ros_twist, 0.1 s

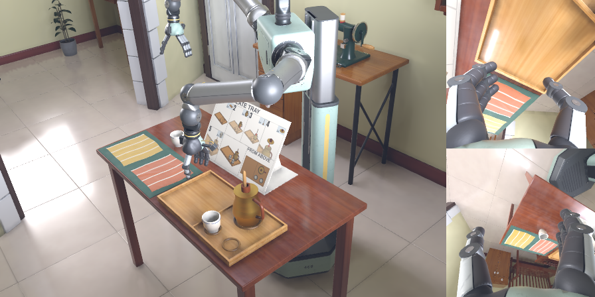R 511 -367 1079, 9 15 -98, -86 50 0, 126, tips 0 -75 145, 23 74 147, 0 74 147, -23 74 147. L 502 389 888, 4 -4 -100, 57 82 -1, 80, tips 0 50 145, 23 -48 146, 0 -48 147, -23 -48 147. Base. Camera 526 1853 1883, -8 -84 -53, -99 14 -8

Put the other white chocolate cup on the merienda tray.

right_twist: {linear: {x: 0.000, y: 0.000, z: 0.000}, angular: {x: 0.00, y: 0.00, z: 0.00}}
right_gripper: {position: 0.126}
right_thumb: {thumb_x: 0.000, thumb_y: 0.000, thumb_z: 0.000}
right_index: {index_x: 0.000, index_y: 0.000, index_z: 0.000}
right_middle: {middle_x: 0.000, middle_y: 0.000, middle_z: 0.000}
right_ring: {ring_x: 0.000, ring_y: 0.000, ring_z: 0.000}
left_twist: {linear: {x: 0.032, y: -0.229, z: -0.004}, angular: {x: -0.04, y: -0.04, z: -0.08}}
left_gripper: {position: 0.081}
left_thumb: {thumb_x: 0.000, thumb_y: 0.000, thumb_z: 0.000}
left_index: {index_x: 0.000, index_y: 0.000, index_z: 0.000}
left_middle: {middle_x: 0.000, middle_y: 0.000, middle_z: 0.000}
left_ring: {ring_x: 0.000, ring_y: 0.000, ring_z: 0.000}
cmd_vel: {linear: {x: 0.000, y: 0.000}, angular: {z: 0.00}}
